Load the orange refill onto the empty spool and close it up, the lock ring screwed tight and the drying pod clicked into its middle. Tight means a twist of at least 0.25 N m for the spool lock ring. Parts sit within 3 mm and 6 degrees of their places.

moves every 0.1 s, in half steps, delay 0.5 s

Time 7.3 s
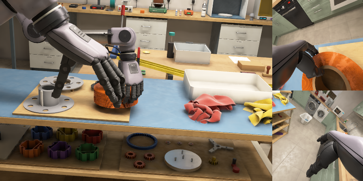C520 R480561401500600500600500496096t515488623i526605624m505606625r484606622l460602603e400463368 L496621557484594531457465583047t515483624i523421625m505421626r487426622l467428609e418560554

L503494500506500502500
L500488500506496502500
L499480502506490502500
L495470506506476502500
L491464511505462504500
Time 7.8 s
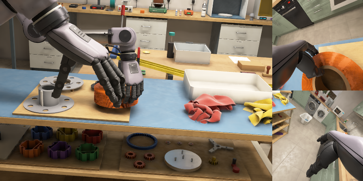C520 R480561401500600500600500496096t515488623i526605624m505606625r484606622l460602603e400463368 L496621557484593531457464583047t515483624i523421625m505420626r487426622l467428609e418560554

L485462519505452504500
L480464525506442502500
L476472530506436502500
L473478530503436503500
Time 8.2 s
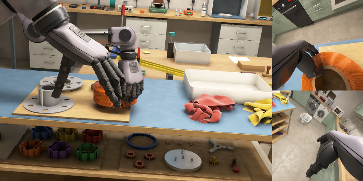C520 R480561401500600500600500496096t515488623i526605624m505606625r484606622l460602603e400463368 L496619557482593532454463581047t515483624i523421625m505420626r487426622l467428609e418560554

L466480532502436504500
L462482534503436505500
L458484536503434505500
L454486538502434504500
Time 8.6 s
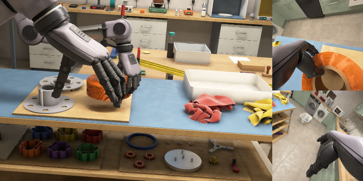C520 R480561401500600500600500496096t515488623i526605624m505606625r484606622l460602603e400463368 L492613561472593525430463560047t515483624i523422625m505421626r487426622l467428609e412564555

L450488539502436504500
L445488540501436506500
L440488536501436506500
L435488535501436506500
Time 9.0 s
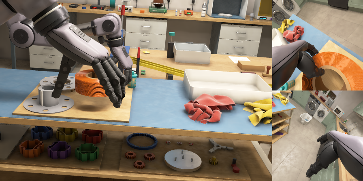C520 R480561401500600500600500496096t515488623i526605624m505606625r484606622l460602603e400463368 L485609567464593509410463521047t515483624i523421625m505421626r487426622l467428609e403567559

L431490532499438504500
L426490531499436504500
L423492528498436506500
L423492525496436505500
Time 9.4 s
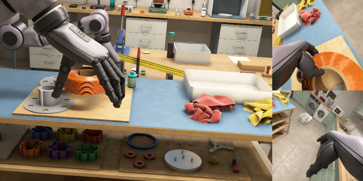C520 R480561401500600500600500496096t515488623i526605624m505606625r484606622l460602603e400463368 L474608574464593491410463476047t515483624i523422625m505421626r487426622l467428609e391570564

L420494520496438502500
L413496515496438502500
L410496510495436503500
L413496506495436503500
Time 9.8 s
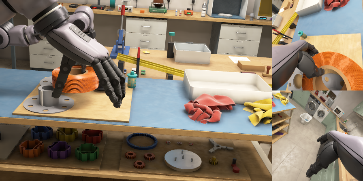C520 R480561401500600500600500496096t515488623i526605624m505606625r484606622l460602603e400463368 L459606581472593476431463437047t515483624i523422625m505421626r487427622l467428609e376571570

L413498502496438502500
L420500497496444502500
L435500494494454501500
L457500496494468501500
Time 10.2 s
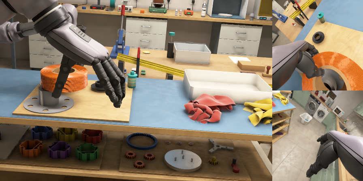C520 R480561401500600500600500496096t515488623i526605624m505606625r484606622l460602603e400463368 L441606585487593465468463413047t515483624i523421625m505421626r487427622l467428609e359569575

L477498497496482499500t504466490l500501500
L493496497
hold
L502496501493500499500
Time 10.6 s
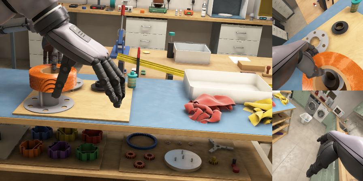C520 R480561401500600500600500496096t515488623i526605624m505606625r484606622l460602603e400463368 L423607585503593463509463408047t515483624i523422625m505421626r487427622l467428609e342564575

hold
L502494501491500498500
L501494498
hold
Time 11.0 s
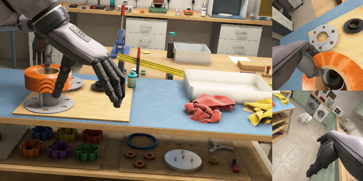C520 R480561401500600500600500496096t515488623i526605624m505606625r484606622l460602603e400463368 L417607584510593464524462411047t516483624i523421625m505421626r487427622l467429609e336562574

hold
hold
L501496498494500498500
L501496496
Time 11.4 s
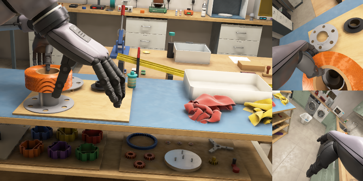C520 R480561401500600500600500496096t515488623i526605624m505606625r484606622l460602603e400463368 L417607584510592462524460411047t516483625i523421625m505421626r487427622l467429609e336561576

hold
hold
hold
L503498500497502497500
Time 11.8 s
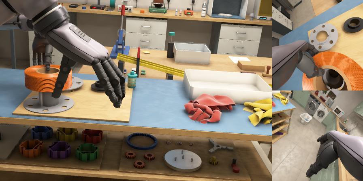C520 R480561401500600500600500496096t515488623i526605624m505606625r484606622l460602603e400463368 L417607584510592461524460412047t516483625i523421625m505421626r487427622l467429609e336561577

L503500500
L502504501498504499500t502466490
L502508501500504500500
L500510500498502499500
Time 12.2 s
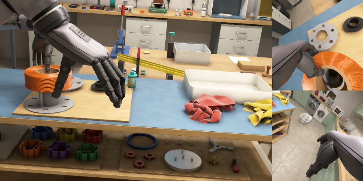C520 R480561401500600500600500496096t515488623i526605624m505606625r484606622l460602603e400463368 L417607584510591460524459412047t516483625i523421625m505421626r487427622l467429609e336561577

L501508498
L502506501
L503506500
L500504500
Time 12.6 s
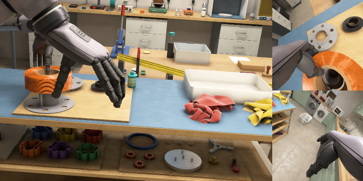C520 R480561401500600500600500496096t515488623i526605624m505606625r484606622l460602603e400463368 L417609584509592461522460411047t516483625i523421625m505421626r487427622l467429609e336561576

L500502500
hold
hold
hold
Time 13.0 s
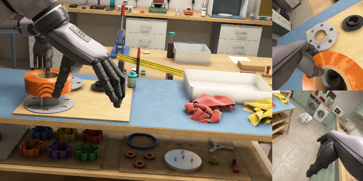C520 R480561401500600500600500496096t515488623i526605624m505606625r484606622l460602603e400463368 L417612584509592462521461410047t516483625i523422625m505421626r487427622l467429609e336562573

L500500500
L500506500
L500514500
L502520501
L502522501496500499500
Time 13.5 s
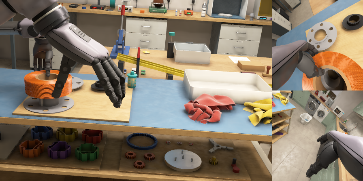C520 R480561401500600500600500496096t515488623i526605624m505606625r484606622l460602603e400463368 L417613584509592462522461410047t516483625i523422625m505421626r487427622l467429609e336562573

L500522500
L500518500t501466490
L502510501
L502504501
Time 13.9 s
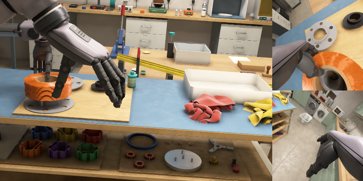C520 R480561401500600500600500496096t515488623i526605624m505606625r484606622l460602603e400463368 L417616584509592462522461411047t516483625i523422625m505421626r487427622l467429609e336562572

L502500501
L500500500
L500500500
hold
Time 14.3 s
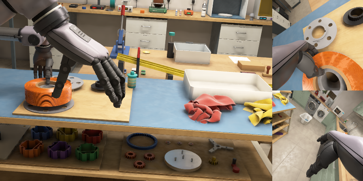C520 R480561401500600500600500496096t515488623i526605624m505606625r484606622l460602603e400463368 L417622584508592462522461411047t515483624i523422625m505421626r487427622l467429609e336562571

hold
Lt503473493i499517497m500512497r500504499
Lt502480496i499513498m500510498r500503500
Lt502484497i499511498m500508498r500502500
